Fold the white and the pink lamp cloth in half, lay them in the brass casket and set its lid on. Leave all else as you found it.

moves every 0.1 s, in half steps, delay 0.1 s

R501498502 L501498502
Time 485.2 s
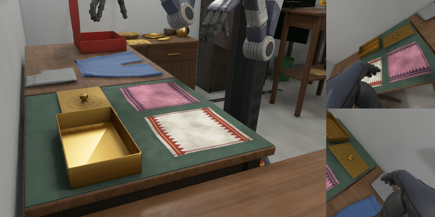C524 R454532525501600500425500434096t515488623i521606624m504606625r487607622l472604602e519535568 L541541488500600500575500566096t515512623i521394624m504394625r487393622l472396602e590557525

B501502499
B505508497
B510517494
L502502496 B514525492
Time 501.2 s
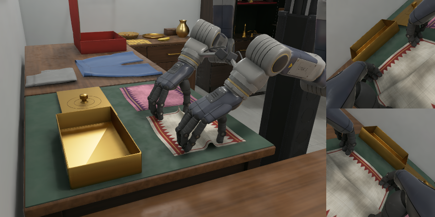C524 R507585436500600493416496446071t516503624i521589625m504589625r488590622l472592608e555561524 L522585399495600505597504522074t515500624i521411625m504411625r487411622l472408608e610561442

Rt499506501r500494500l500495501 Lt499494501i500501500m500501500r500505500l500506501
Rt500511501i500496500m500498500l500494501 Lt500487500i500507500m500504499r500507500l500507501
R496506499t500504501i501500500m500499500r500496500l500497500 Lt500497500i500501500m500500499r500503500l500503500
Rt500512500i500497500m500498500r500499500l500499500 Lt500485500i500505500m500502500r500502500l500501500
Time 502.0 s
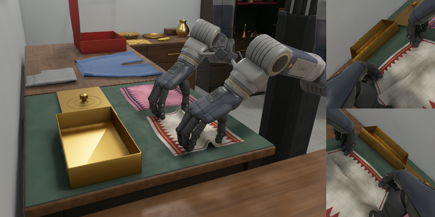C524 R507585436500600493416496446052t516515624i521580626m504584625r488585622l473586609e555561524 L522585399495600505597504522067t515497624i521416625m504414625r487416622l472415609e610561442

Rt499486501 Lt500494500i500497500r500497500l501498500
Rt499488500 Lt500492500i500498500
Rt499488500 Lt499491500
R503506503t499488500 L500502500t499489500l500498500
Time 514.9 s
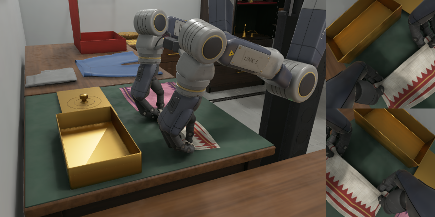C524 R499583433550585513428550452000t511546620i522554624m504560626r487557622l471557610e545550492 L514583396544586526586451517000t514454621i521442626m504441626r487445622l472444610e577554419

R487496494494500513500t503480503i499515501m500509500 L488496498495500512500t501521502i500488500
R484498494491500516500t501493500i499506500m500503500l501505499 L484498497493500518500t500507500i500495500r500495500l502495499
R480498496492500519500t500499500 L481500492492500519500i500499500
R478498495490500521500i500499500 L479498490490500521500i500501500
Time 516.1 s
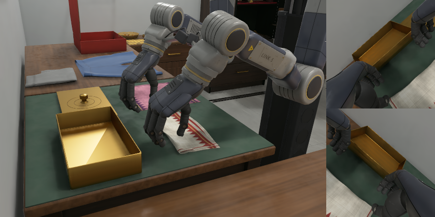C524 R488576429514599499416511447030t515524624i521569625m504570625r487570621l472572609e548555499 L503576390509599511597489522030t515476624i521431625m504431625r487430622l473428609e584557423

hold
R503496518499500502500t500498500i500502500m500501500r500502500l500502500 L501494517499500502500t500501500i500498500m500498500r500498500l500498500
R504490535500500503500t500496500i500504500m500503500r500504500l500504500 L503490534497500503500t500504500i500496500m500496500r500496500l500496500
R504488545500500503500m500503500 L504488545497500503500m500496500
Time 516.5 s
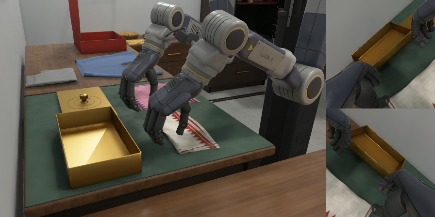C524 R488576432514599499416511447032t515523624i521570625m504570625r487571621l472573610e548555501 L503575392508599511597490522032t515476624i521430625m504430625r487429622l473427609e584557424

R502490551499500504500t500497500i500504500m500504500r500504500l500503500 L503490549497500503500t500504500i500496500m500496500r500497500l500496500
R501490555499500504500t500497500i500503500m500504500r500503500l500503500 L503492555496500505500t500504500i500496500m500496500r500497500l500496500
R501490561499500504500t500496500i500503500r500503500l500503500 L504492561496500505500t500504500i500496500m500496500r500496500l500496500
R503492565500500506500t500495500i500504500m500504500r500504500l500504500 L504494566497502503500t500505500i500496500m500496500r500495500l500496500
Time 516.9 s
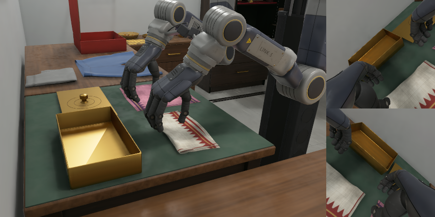C524 R488574443510599498416508447041t515519624i521575625m504575625r487576621l472578610e550558508 L504574404505600508597494522042t515482624i521424625m504424625r487424622l473422609e588559428

R503494568500500506500 L503494568496502505500i500497500m500497500l500497500
R502496569499500504500t500496500i500505500m500504500r500505500l500504500 L506496570496500505500t500504500i500496500m500496500r500496500l500496500
R499500572499500504500t500497500m500503500l500503500 L508500575499500504500t500503500
R501502577499500504500t500496500i500504500m500504500r500504500l500505500 L505504578499500504500t500504500i500496500m500496500r500496500l500496500
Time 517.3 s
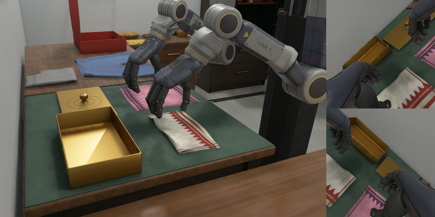C524 R488573458506600497416504447051t515514624i521580625m504580625r487581621l472582610e553560520 L504573419502600505598497522052t515487624i521420625m504420626r487419622l472417609e594560432

R501502579497500503500m500503500 L501506579499500504500i500497500
R501504577497500503500t500495500i500504500m500504500r501504500l501503500 L500508581499500504500t500504500i500496500m500496500r500496500l500497500
R504506574499500504500m500503500l501502500 L500510578499500504500l500498500
R505508569499500504500t500496500i500504500m500504500r500504500l500503499 L499512570500500506500t500504500i500496500m500496500r500496500l500497500
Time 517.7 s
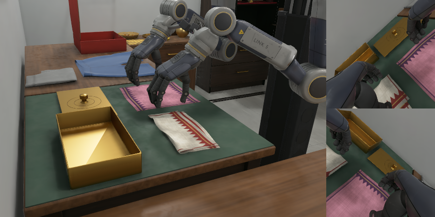C524 R488574475503600496416500446060t515509625i521584625m504584625r488585621l472587610e558561535 L504574436498600504598501522060t515491624i521415625m504415626r487415622l472412609e599561435

R506510565497500503500t500497500i500503500m500504500r500503500l500503499e529484568 L500512562
R502510559497500503500t500497500i500503500m500504500r500503500l500503499e527482562 L499508557500500503500t500504500i500497500m500497500r500497500l500498499
R498510556497500503500i500502500m500502500r500502500 L496508551499500504500l500498499
R496518549 L494518547
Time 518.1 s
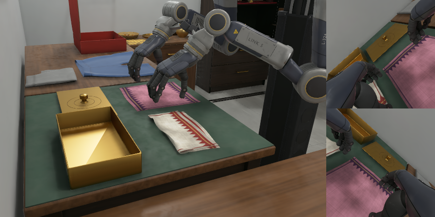C524 R488576489500600494416497446068t515506625i521588625m504589625r488589621l473590609e565557550 L504577450495600504597504522068t515495624i521412625m504412625r487411622l472410609e600561435

R499528541 L496528541
R500534534 L497530534
R499530526 L498528527
R500516513 L501516514
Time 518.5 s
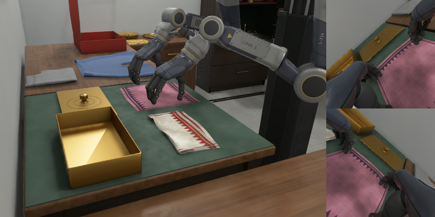C524 R487582498500600493416497447069t515505625i521589625m504589625r488589621l472592608e570553558 L502583459495600504597504522070t515496624i521411625m504411625r487411622l472408608e599561435

R502506504
L503500500
R503498500
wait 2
L501498498
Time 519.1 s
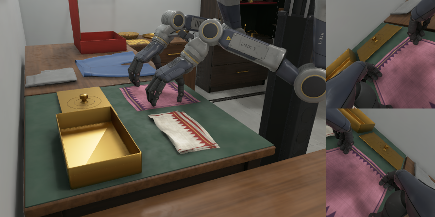C524 R487584499500600493416497447069t515505625i521589625m504589625r488589621l472592608e571552559 L502584460495600504597504522070t515496624i521411625m504411625r487411622l472408608e599561435

R503498497 L503498497
hold
hold
hold
R503502500 L502500501
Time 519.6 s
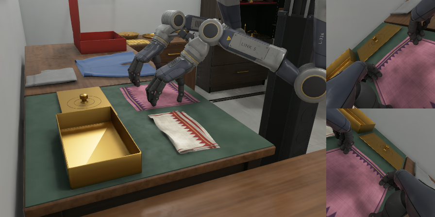C524 R487584498500600493416497447069t515505625i521589625m504589625r488589621l472592608e571553559 L502584459495600504597504522070t515496624i521411625m504411625r487411622l472408608e599561435

R503506497500500503500 L502504501
R501510496 L502506501500500503500
R501510496499498502500 L503506503
R503510497 L503508503
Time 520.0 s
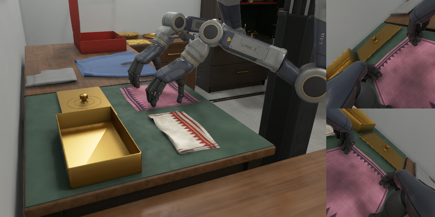C524 R487585498499600493416496446070t514504624i521589625m504589625r488589621l472592608e571552559 L502585460493600504597505522070t514496624i521411625m504411625r487411622l472408608e600561435

R501510498500500500500
R498506499t502501500 L497508500
R493506496t503501500 L493506496t502500501
R487504494 L490506494
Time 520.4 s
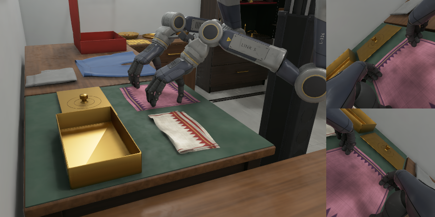C524 R487585497499600494416496446071t513502624i521589625m504589625r488589621l472592608e571553559 L502585460494600504597505522071t513497624i521411625m504411625r487411622l472408608e599561435

R485504493t503504501 L485504493
R485502493t502506501 L485504493t502494501
R485502493t501508501 L484504491t502491501
R484502491t500509501 L484504491t501490501
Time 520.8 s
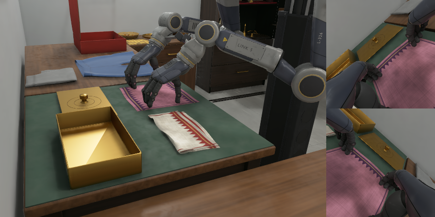C524 R484585496500600494416496446075t516499624i521589625m504589625r488589621l472592608e569555555 L499585459494600504597505522076t516502624i521411625m504411625r487411622l472408608e597561435

R482504493t500510501 L484504491t500488501
R487504494 L487504494t500487501
R493504496t499511500 Lt500487500
Rt499512500 L497504497t500487500
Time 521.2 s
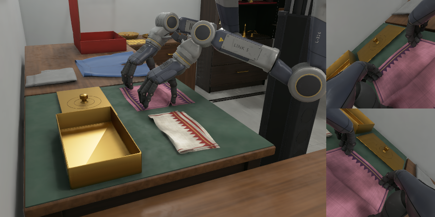C524 R481585495500600493416496446074t517500624i521589625m504589625r488589621l472592608e567556551 L496585458494600504597505522073t516500624i521411625m504411625r487411622l472408608e594560435

Rt499512500 Lt499488500
Rt499511500 Lt499490500
Rt498511500
Rt499507500i500496500m500497500r500496500l500497501 Lt499494500i500503500m500503500r500503500l501504501
Rt499507500i500497500m500499500r500494500l500493501 Lt499494500i500502500m500501500r500506500l501507501
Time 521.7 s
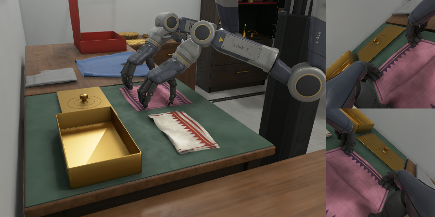C524 R481585495500600493416496446069t516504624i521589625m504589625r488589621l472591608e567557551 L496585458494600504597505522068t516494624i521411625m504411625r487411622l472409608e594560435

R497506500t499502500m500498500r500498500l500497501 L500506497t499499500i500502500m500502500r500502500l500505501
Ri500495500m500495500r500495500l500496500 L500508497i500505500m500505500r500505500l500505500
Rr500495500 Lr500505500
Ri500495500m500495500r500496500 L500506497i500505500m500505500
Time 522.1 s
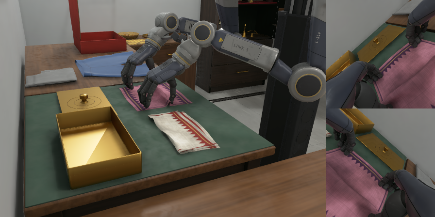C524 R481585495500600493416496446066t516503624i521583625m504584625r488583621l473585610e567557551 L496585458494600504597505522064t516495624i521416625m504416626r487416622l473417609e594560434

R500504500t499507501i500499500m500499500r500496500l500496499 Lt499494500i500501500m500500499r500504500l500502500
Rt500514501i500496500m500499500 Lt500486500i500504500m500502499r500503500l500503500
Rt499508500i500499500m500498500r500501500l500500499 L501506498t499493500i500502500m500502500r500500499l500499500
Rt500506500i500498500m500499500r500497500l500498500 Lt499493500i500502500m500501500r500503500l500503500
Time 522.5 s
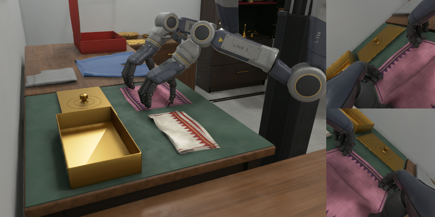C524 R481585495500600493416496446061t516505624i521579625m504582625r488578621l473580609e567557551 L496585458494600504597505522059t516494624i521420625m504419625r487421622l473420609e594560434

Rt500513500i500495500m500497500r500496500l500497500 Lt500486500i500506500m500503500r500504500l500504500
Rt500506500i500498500m500499500r500497500l500498500 Lt500493500i500502500m500501500r500503500
Rt500514500i500495500m500497500r500497500l500497500 Lt500486500i500505500m500503500r500502500l500502500
R497504500t500507500i500498500m500499500r500499500l500498500 Lt500493500i500502500m500501500
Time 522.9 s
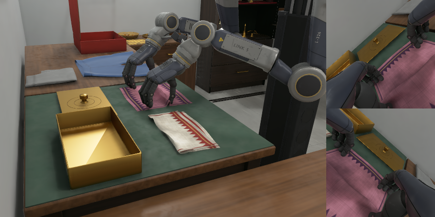C524 R481585495500600493416496446057t516506624i521576625m504579625r488576621l473578609e567557551 L496585458494600504597505522055t516492624i521424625m504421625r487425622l473423609e594560435

Rt500514499i500495499m500497499r500497500l500496500 Lt500488499i500505499m500502500r500503500l500503500
Rt499503500i500499500m500499500r500499500l500499500 L497504497t499497500i500501500m500500501r500501500l500501500
Rt500509500i500497500m500498500r500496500l500496500 Lt500490500i500503500m500502500r500504500l500504500
Rt499502500i500503500r500502500l500503500 Lt499495500i500497500m500502500r500498500l500498500
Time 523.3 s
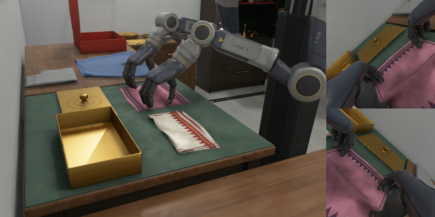C524 R481585495500600493416496446050t516509624i521572625m504577625r488573621l472575609e567557551 L496585458494600504597505522050t515490624i521428625m504423625r487427622l472425609e594560434

Rt500509500i500498500r500497500l500498500 Lt500496500i501500500m500501500r500499500l500499500
Rt499505500i500503500m500499500r500503500l500503500 Lt500489500i500504500m500502500r500503500l500503500
Ri500501500r499500500l500500501 L501506498t501482498i500509499m500504499r500505500
Rt500512500i500497500m500498500r500497500l500497500 Lt500497500i500499500m500501500r500498500l500498500
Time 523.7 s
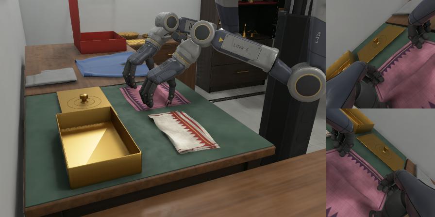C524 R481585495499600493416496446049t516510624i521573625m504575625r488573621l472575609e567557551 L496585458494600504597505522046t515489625i521430625m504425625r487429622l472427609e594560434

Rt500520498i500492499m500496499 Lt500494500i500493500r500495500l500495500
Rt501523497i500491498m500495499
Rt500505499i500499500m500499500r500501500l501500500 Lt499495500i500501500m500503500r500503500l500503500
Rt500503500i500498501m500497501r500495500l500494500 Lt500493500m500504500
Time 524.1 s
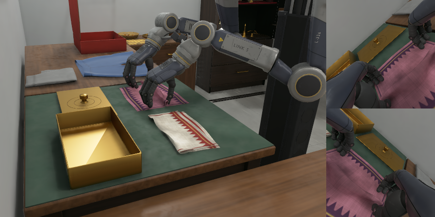C524 R481585495499600493416496446027t516526623i521565624m504571624r488569621l472572609e567557551 L496585458494600504597505522044t515484625i521426625m504426625r487425622l472424609e594560434

R501504498t499497501i500504501m500501501r500498500l500498500
Rt500505500i500499500m500499500r500497500l500497500 L500506497t500493499i499500500m500501500r500504500l500504500
Rt500498501i500500501r500501500l500501500 Lt500498499i500501500m500501500r500501500l500501500
Rt500501500i500497500m500498500r500497500l500497500 Lt500492499i500502500m500501500r500504500l500504500
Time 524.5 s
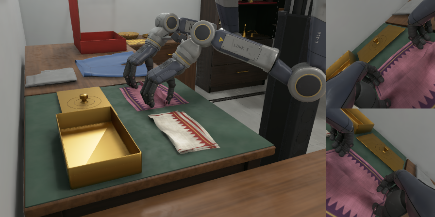C524 R481585495499600493416496446027t515526623i521567625m504571625r488567621l472568609e567556551 L496585458494600504597505522039t515484625i521429625m504430625r487431622l472429609e594560434

Rt500497501i500503500m500499500r500504500l500504500 L500504497t500484498i500506499m500503499
Rt500497501i500504500 Lt501477496i500508498m500504499
Rt500496501 Lt500498500i500498500m500499500r500496500l500496500
Rt500496501 L500502500t499506502
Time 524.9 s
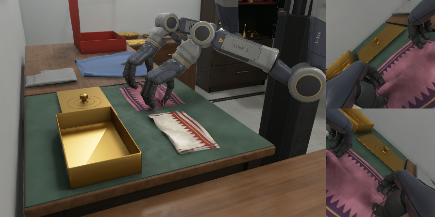C524 R481585494499600493416496446029t515525624i521569625m504569625r488570622l472571609e567556551 L496585457494600504597505522018t516468622i521436624m504433624r487434622l472432609e595560435

R502504501t500500501i500496500m500497500r500497500l500496500 L502502501t499504502i500499502m500502501r500502500l500502500
Rt500503501i500495500m500496500r500495500 L502506501i500502501
Rm500496500 Lt500501501i500504500m500504500
Rt500504499i500498499m500499500r500494500l500495500 Lt500496499m500501499r500505500l501504500
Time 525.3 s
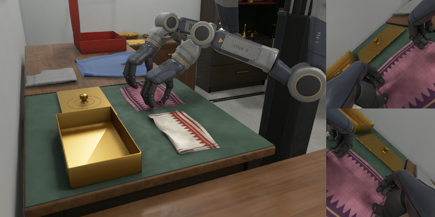C524 R481585494499600493416496446025t515526625i521566625m504566625r488567622l472568609e567557551 L495585457493600504597506522022t515470624i521434626m504434625r487434622l472432609e595560434

Rt500503500i500497500m500498500r500498500l500498500 L503506500t501490498i500506499m500502499l501504500
Rt500505500i500496500m500496500r500496500l500496500 Lt502483495i500508497m500504498
Rm500496500 Li500507498m500504499
R500500500t500504500i500497500m500496500 L500498500t499510502i500500501m500503501r500501500l500501500
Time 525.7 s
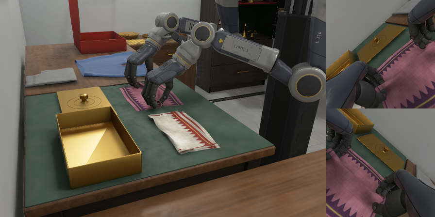C524 R481585495499600493416496446020t515527625i521562625m504563625r488562622l472564609e567557551 L496586457493600504597505522004t516458621i521441623m504437624r487438622l473436609e595560435

Rt500507499m500499500r500495500l500495500
Rt501511497i500495499m500498499r500495500l500495500 Lt499510503i500496501m500498501r500502500l500502500
Rt501515496i500493498m500497499r500495500l501495500 Lt500494500i500501500m500499500r500503500l500503500
Lt501486497i500505498m500502499r500502500l500502500
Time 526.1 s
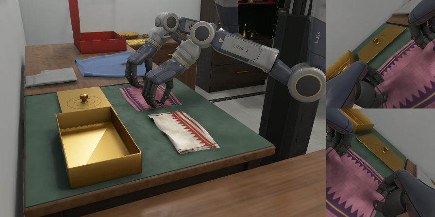C524 R481585495499600493416496446008t516536623i521557625m504560624r488557622l472559609e567557551 L496585457493600504597505522014t515467623i521439625m504438625r487440622l473438609e595561435

Rt500503499i500499499m500499500 Lt502483495i500508498
Ri500499500r500498500l500498500 Li500506498m500504499r500502500l500502500
Rt499498501i500500501 Lt500494498
Rt499497501r500499500 Lt500496499i499504499
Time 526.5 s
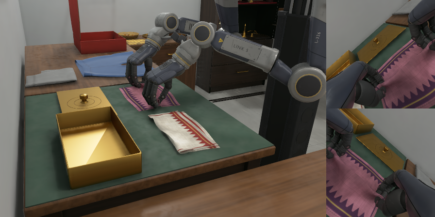C524 R481585495499600493416496446001t516540622i521555624m504558624r488555622l473556609e567556551 L496585457494600504597505522000t516456621i521443624m504440624r487442622l473440609e595561435

Lt500498499i500503499r500501500l500501500
Rt500498501m500500501r500499500l500499500 Lt500499500i500502500r500501500l500501500
Rt500498501i500501500 Lt500501501i500501500m500500501l500501500
Rt500501500i500499500m500499500 Lt500499500i500502499
Rt501509497i499495498m500497499r500499500l500499500 Lt501491497i499506498m500503499r500501500l500501500
R500500500t502516494i499491497m500495498 Lt501488495i499508497m500504498
Rt502516494i499492497 Lr500501500l500501500
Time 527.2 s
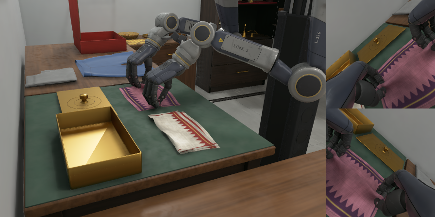C524 R481585495499600493416495446001t515539623i521554625m504557625r488552622l472554609e567556551 L496585457493600504597505522000t516457622i521443624m504442625r487444622l472443609e595560435

Lr500501500
Ri500491497m500497499r500499500
Rm500496499l500499500 Lt502489495
Rt502515494
Ri499490496r500499500l500499500
Rl500499500
R504494501501500498500t501515494 L503492500501500498500
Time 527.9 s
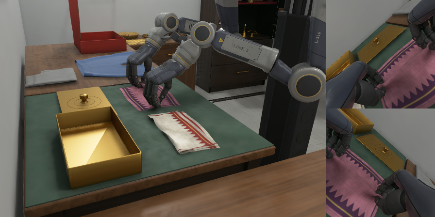C524 R481585494499600493416495446000t516541623i522554625m504555624r488551622l472553609e567557551 L496585457494600504597505522000t515456622i520443624m504444623r487446622l472444609e595560435

R506484502 L503484500500500497500
R507476501501500496500 L504476501501500496500
R509472502501500496500m501497499 L505472504501500496500
R512470502503500497500 L505468504501500496500
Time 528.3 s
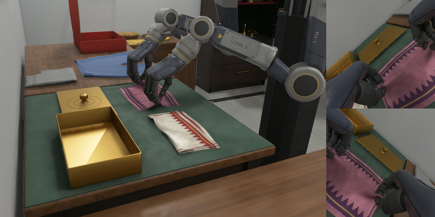C524 R482581495501600494416498446000t516542623i522554625m504554624r488550622l472552609e566557549 L496582458496600505597503522000t515456621i520443624m504444623r487446622l472444609e593560434

R513468503503500497500r500499500 L509466505501502496500
R515466504t502515494 L515462507
R516464506501500498500i499489496 L518460507
R519464505 L520462507
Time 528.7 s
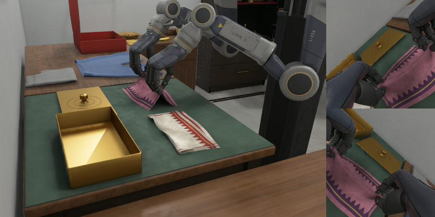C524 R484575496503600495416500446000t516542623i522554625m505553624r488550622l472552609e565558546 L498575459498600505598500522000t515456621i520443624m504444623r487446622l472444609e589560434

R522464508 L522464505
R525468511i498489496l500499500 L525466508
R527470512 L525470511
R526476509 L527476512
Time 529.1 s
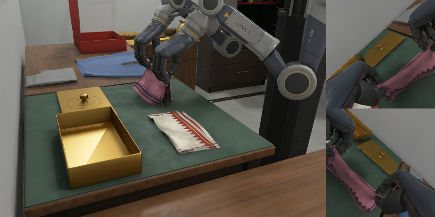C524 R489567498503600496416500446000t515542623i522554625m505553624r488549622l472552609e565558546 L503566461498600505598501522000t515456621i520443624m504444623r487446622l472444609e588559435

R526480509t502516494 L527480512
R526484509 L527486512
R528486510m500497499 L527488512
R528490508i499488495m500496498r500499500 L527492512
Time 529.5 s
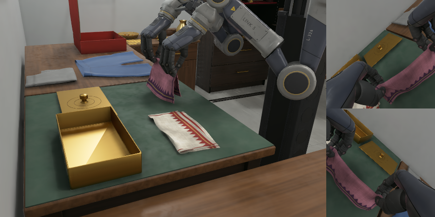C524 R494563500503600496416500446000t515542623i521555626m505554625r488549622l472551609e567557549 L509562463498600505598501522000t515456621i520443624m504444623r487446622l472444609e588559435

R525494505t502516493 L522494511
R516498503 L515498504
L507498501
hold
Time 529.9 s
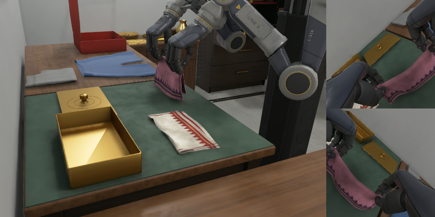C524 R498562501503600496416501446000t515542623i522555626m504554624r488548622l472551609e570555554 L512561465498600505598500522000t515456621i520443624m504444623r487446622l472444609e590560435

hold
hold
hold
hold
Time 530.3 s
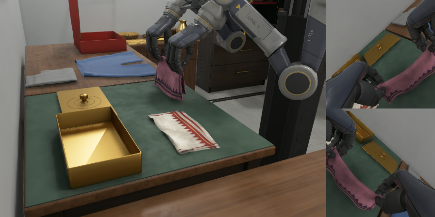C524 R498562501504600496416501446000t515542623i522555626m504554624r488548622l472551609e570555554 L512561465498600505598500522000t515456621i520443624m504444623r487446622l472444609e590560435

hold
R496504499500500497500 L498508496503500497500
R487508497501500493500 L494516492505500494500
R483512496502500491500 L488518490506498492500
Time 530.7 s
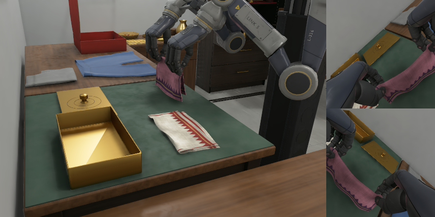C524 R497562501505600496416502446000t515542623i522555626m504554624r488548622l472551609e570555553 L512562464500600507598498522000t515456621i520443624m504444623r487446622l472444609e590560435

R481516495502500491500 L485518490505498491500
R480520493503500490500 L482520490505500491500
R478522492505500488500 L481522489506500490500
R476522491505500488500 L479520488506500490500
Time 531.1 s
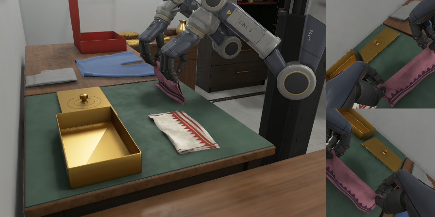C524 R493567500513599498416510446000t515542623i522555626m504554624r488548622l472551609e564559543 L508567463507599511597490522000t515456621i520443624m504444623r487446622l472444609e588559435

R475520489505500488500 L476520488505500488500
R474520491506500487500 L475522487506500487500
R474522491506500487500 L473524485506500487500
R473524488506500487500 L472526487506500487500
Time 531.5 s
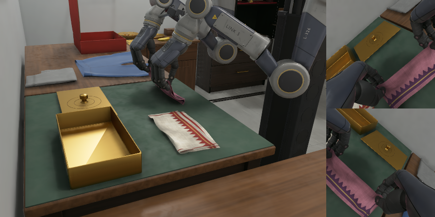C524 R487572498524597501418521447000t515542623i522555626m504553624r488548622l472551609e557561528 L503572460517597515596480521000t515456621i520443624m504444623r487446622l472444609e582558434

R473524488506500487500 L473526488506500487500
R473522488506500487500e466490438 L473524488506500487500
R473522488506500487500 L472522490506500487500
R475520487506500487500 L475520489506500487500
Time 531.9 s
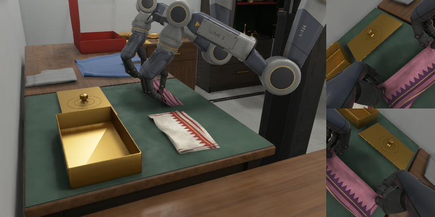C524 R481577495534594506421532448000t515542623i522555626m504553624r488548622l472551609e549560514 L496578457528594520593468520000t515456621i520443624m504444623r487446622l472444609e575556433

R475518489507500488500 L478516489506500487500
R479516490506500490500 L481514489505500488500
R482512490505500491500 L481514489503500490500
R482510490504500493500 L484512491504500493500
